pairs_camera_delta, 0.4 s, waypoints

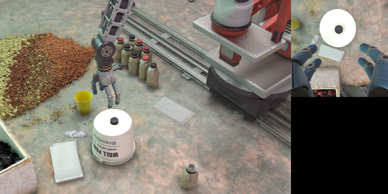R -166 -2 1584, -3 75 66, 64 52 -57, 92, tips 18 -56 147, 18 52 147, -18 52 147, -18 -52 147. Base. Camera 1413, 3 -75 -66

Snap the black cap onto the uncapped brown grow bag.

position x=+8 y=+19 z=+27 rotation rx=+0.0 ry=+0.0 rz=+0.1 grip=-27 thumb thumb_x=+0 thumb_y=+12 thumb_z=+0 index index_x=+0 index_y=-17 index_z=+0 middle middle_x=+0 middle_y=-17 middle_z=+0 ring ring_x=+0 ring_y=+17 ring_z=+0 | base forward=+0 left=+0 turn_left=+0.0
